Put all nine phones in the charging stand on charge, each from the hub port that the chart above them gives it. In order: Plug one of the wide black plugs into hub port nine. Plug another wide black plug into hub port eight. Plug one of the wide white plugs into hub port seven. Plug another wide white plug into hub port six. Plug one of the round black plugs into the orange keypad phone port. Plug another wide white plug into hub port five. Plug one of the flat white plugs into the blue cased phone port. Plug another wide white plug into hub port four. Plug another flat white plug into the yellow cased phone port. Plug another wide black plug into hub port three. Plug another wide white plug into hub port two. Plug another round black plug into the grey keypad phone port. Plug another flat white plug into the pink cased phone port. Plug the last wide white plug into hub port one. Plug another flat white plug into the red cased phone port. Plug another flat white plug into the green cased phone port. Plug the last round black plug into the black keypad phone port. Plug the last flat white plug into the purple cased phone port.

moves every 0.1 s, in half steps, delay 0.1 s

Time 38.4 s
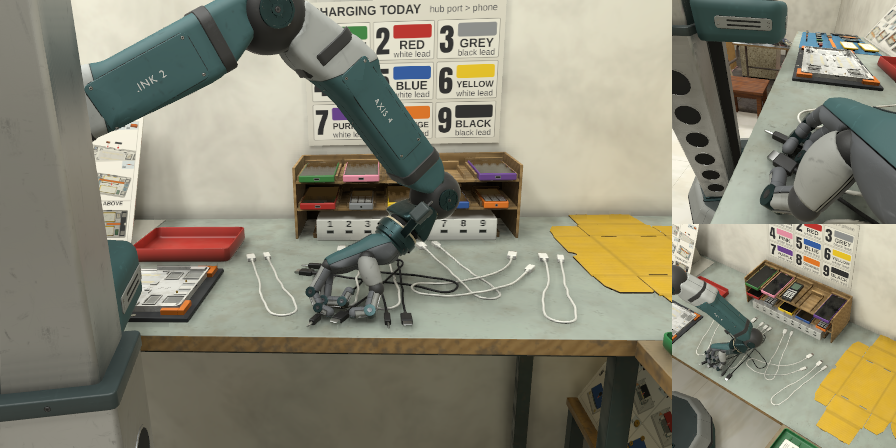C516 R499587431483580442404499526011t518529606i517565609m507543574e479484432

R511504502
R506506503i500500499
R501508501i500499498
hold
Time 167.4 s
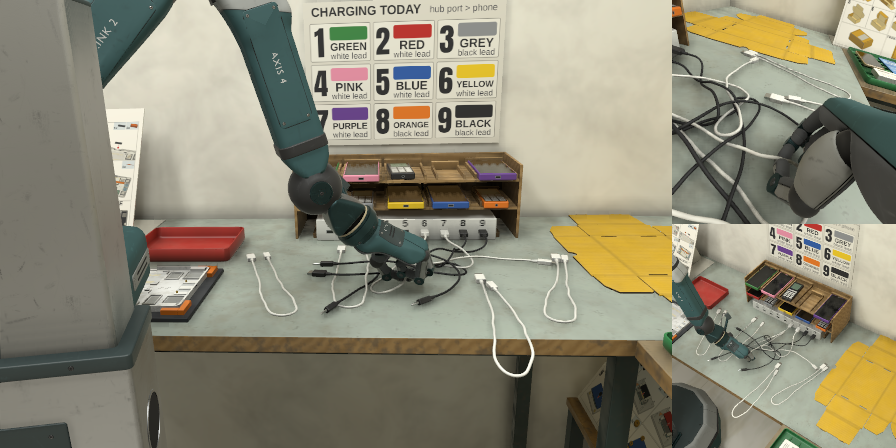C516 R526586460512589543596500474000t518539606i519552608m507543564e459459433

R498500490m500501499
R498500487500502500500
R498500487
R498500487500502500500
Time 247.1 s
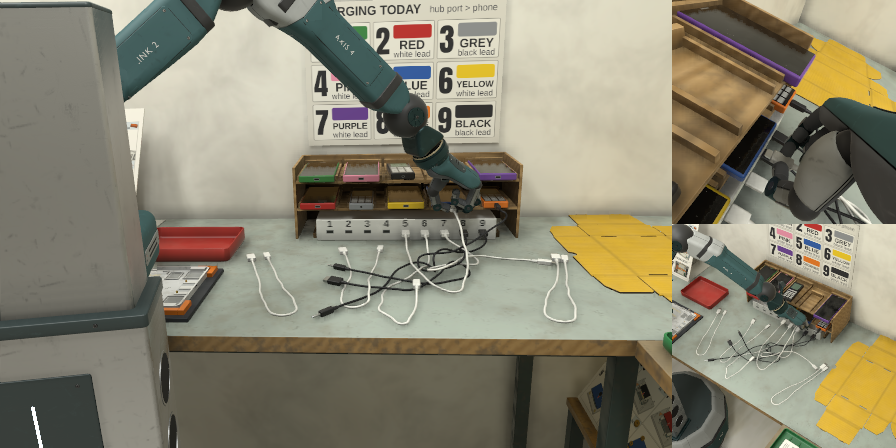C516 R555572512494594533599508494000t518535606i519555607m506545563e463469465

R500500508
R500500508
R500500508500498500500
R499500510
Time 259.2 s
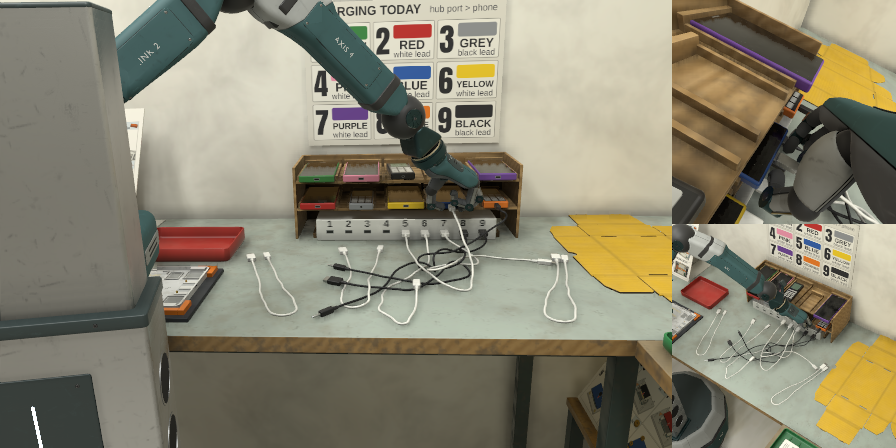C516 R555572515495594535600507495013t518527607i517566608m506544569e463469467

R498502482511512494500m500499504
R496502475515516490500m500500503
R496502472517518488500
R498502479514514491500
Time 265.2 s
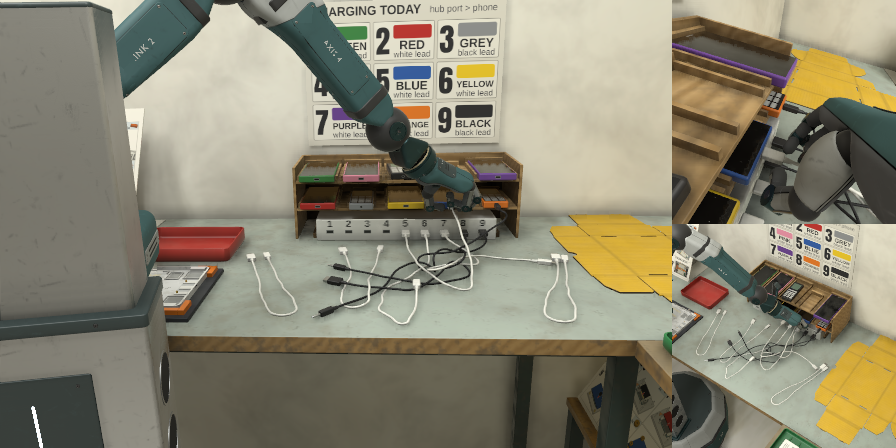C516 R554571512508588547599500483011t517528606i518565607m507544566e462466465

R503486494
R503474491500502500500m500500504
R500468489
R498470487500502500500
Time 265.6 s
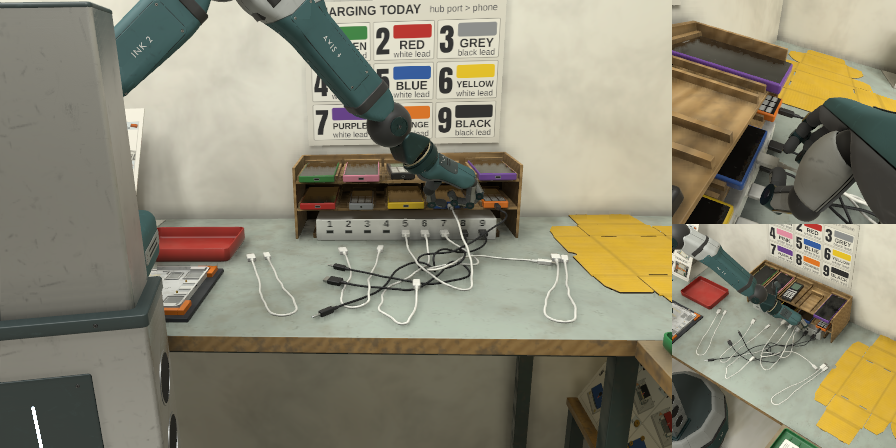C516 R555569511508588546599500483011t518529606i517565607m507544573e460465464

R500472486
R500480486500502500500
R500488492
hold
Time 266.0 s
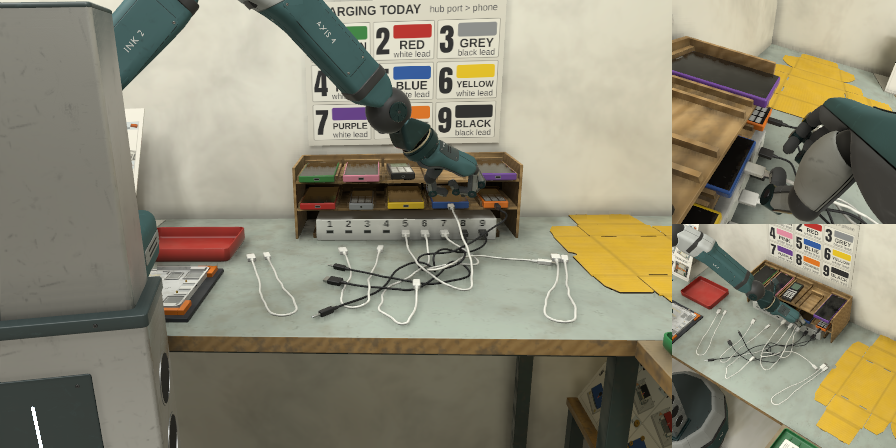C516 R554563508509588546598500481011t518529606i518565607m507544574e457462461

hold
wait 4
R499502501
hold
R500500500
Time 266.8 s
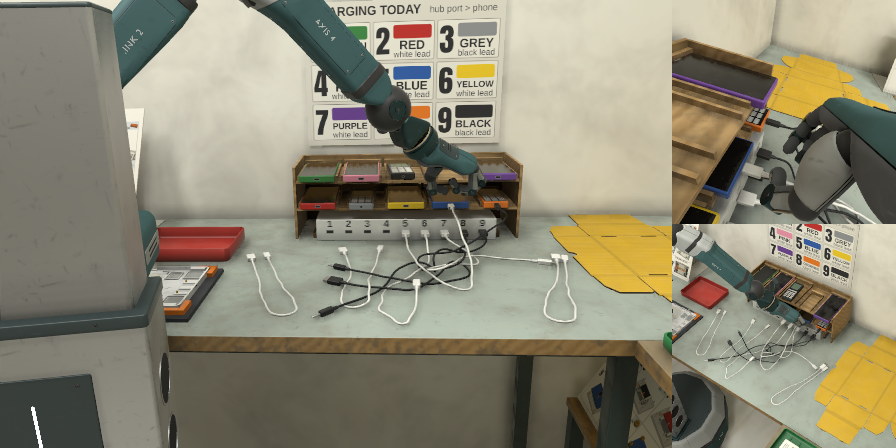C516 R554562508509588546598500481011t518529606i518565607m507544574e457461461

hold
R500496500
R500488500e500488500
R500476500e500474500
R500462500e500462500
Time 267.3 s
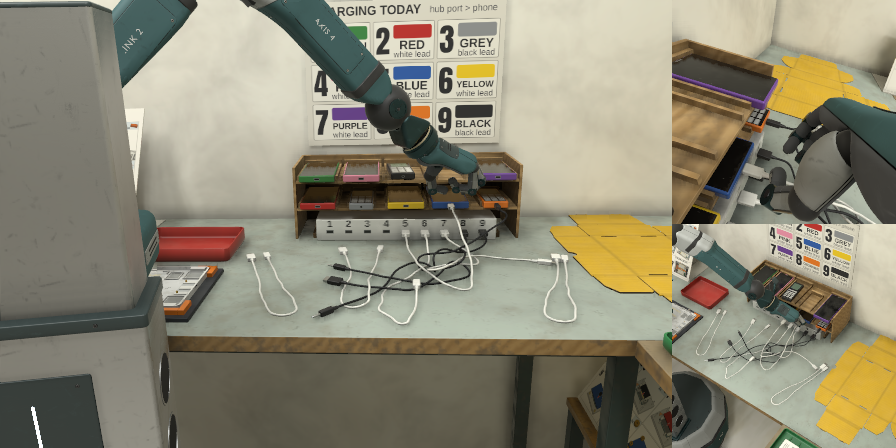C516 R554561508509588546598500481011t518529606i518565607m507544574e457461461

R500452500e496456499
R500448500e496454499
R499452499e496456499
R500460500e500460500
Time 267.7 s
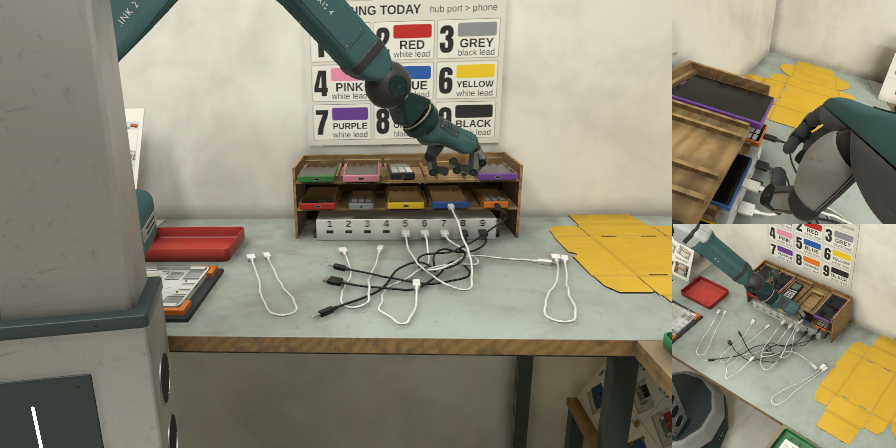C516 R554551508509588546598500481011t518529606i518565607m507544574e457452461

R500464500e501462501
R500460500e500460500
R500458500e500460500
R500460500e500460500
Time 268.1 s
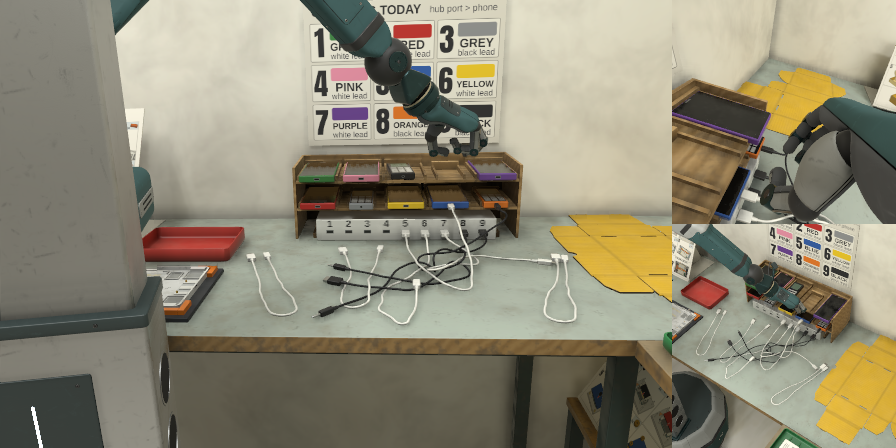C516 R554543508509588546598500481011t518529606i518565607m507544574e456443461

R500462500e500460500
R500462500e500460500
R500466500e501462501
R500478500e506470503
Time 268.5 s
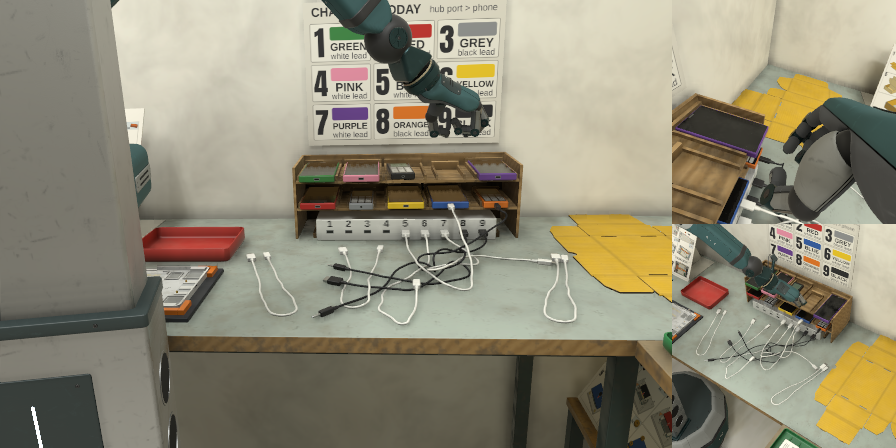C516 R554535508509588546598500481011t518529606i518565607m507544574e457434461

hold
hold
hold
hold
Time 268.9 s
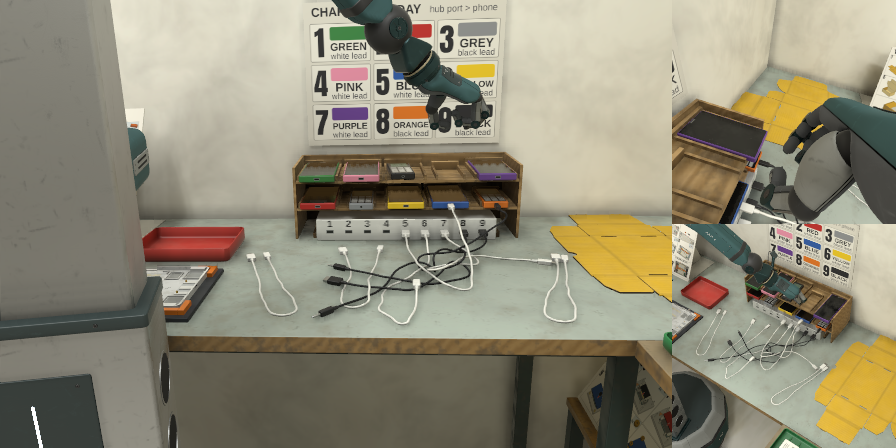C516 R554532508509588546598500481011t518529606i518565607m507544574e457430461

hold
R481520496
R463540493503502500500
R450556489504502498500
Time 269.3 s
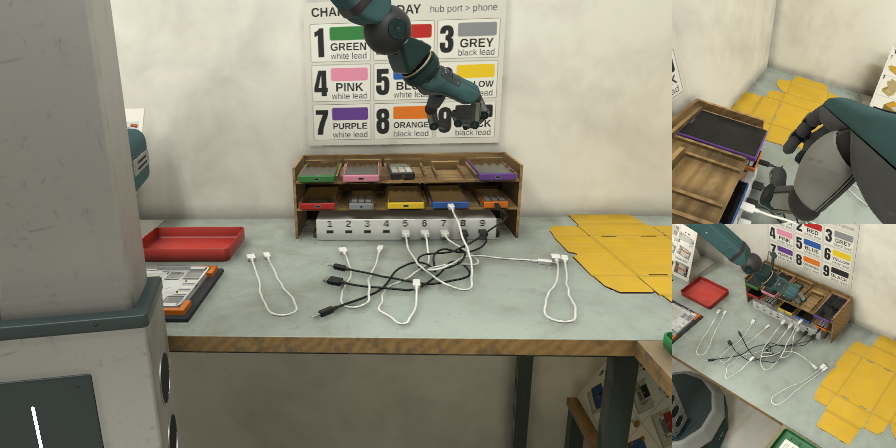C516 R553533507509588546598500481011t518529606i518565607m507544574e457430461

R444566486504502498500
R440570485
R440570485503502500500
R437570485504502498500
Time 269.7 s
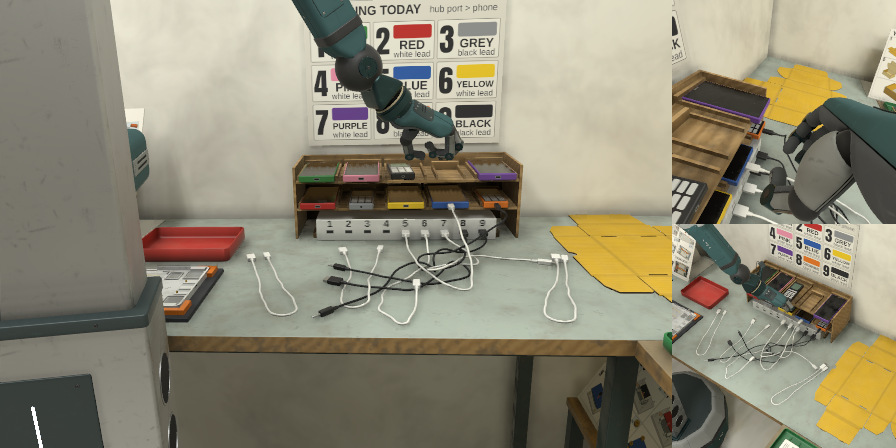C516 R543545505510587549598500480011t518529606i518565607m507544574e458432462

R436572486504502498500
R437572488504500501500
R439572489503500500500
R439570486504500498500
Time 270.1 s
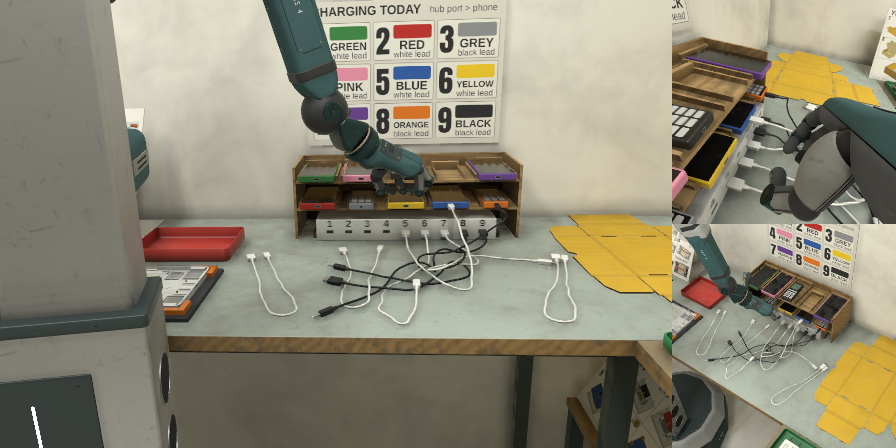C516 R528562502511585551598500479011t518529606i518565607m507544574e463437465

R440566488506502500500
R450554489
R463542493503500500500
R479524496
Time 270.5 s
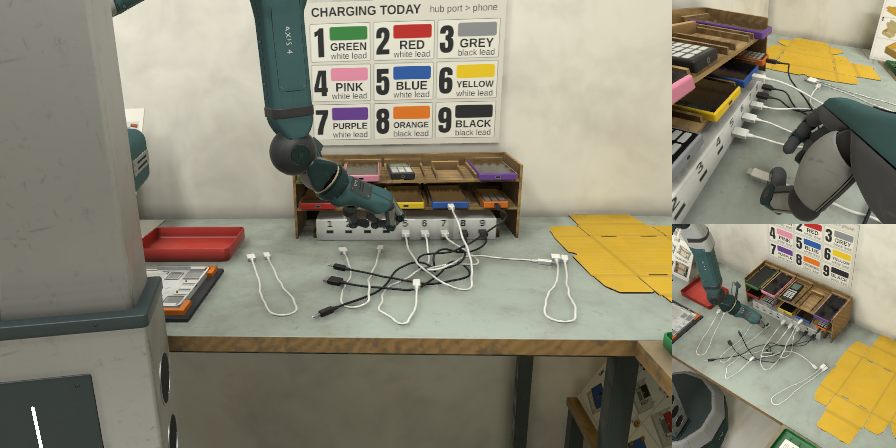C516 R516576499512583554598500478011t518529606i518565607m507544574e469446469

R493508499
hold
hold
R515508514500498500500
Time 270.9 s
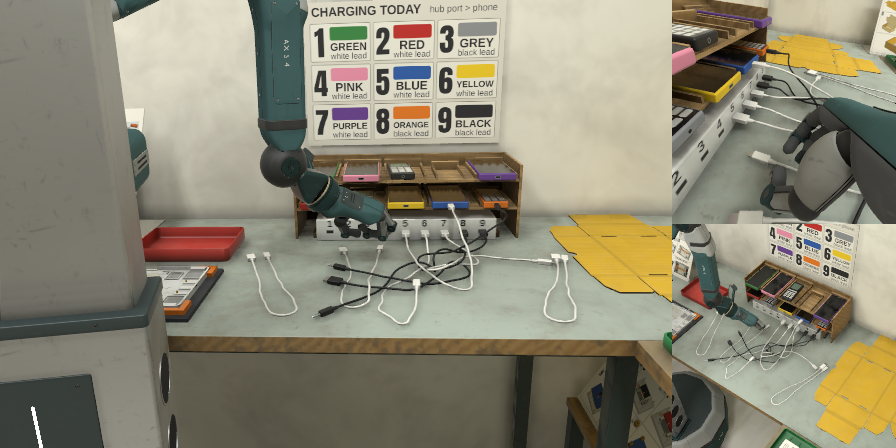C516 R513579499512583554598500478011t518529606i518565607m507544574e471449470

R526518525497496500500
R529526530497494500500
R526530527497496500500
R516532518
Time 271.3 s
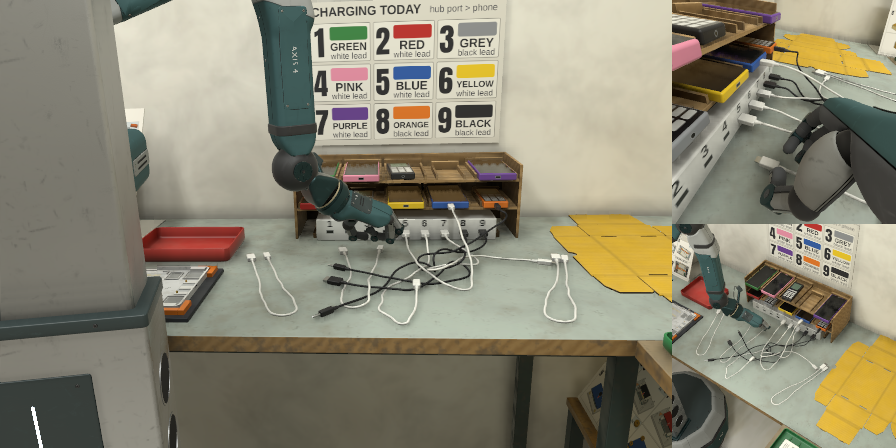C516 R517582503511584554598500481011t518529606i518565607m507544574e472453472

R506530508500498500500
R501518501
R500506500500500500500
hold
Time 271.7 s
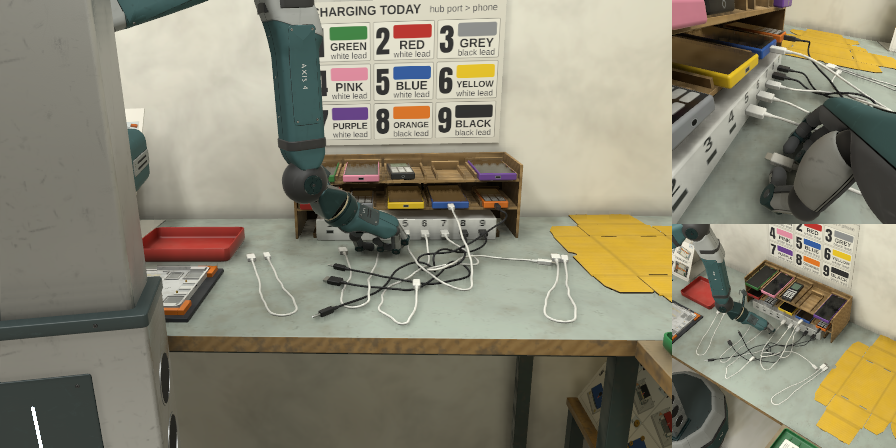C516 R519588506510584553598500482011t518529606i518565607m507544574e475459474

hold
Rt500504500i501496500
hold
Ri500496500
R501500499t499503500i500496500
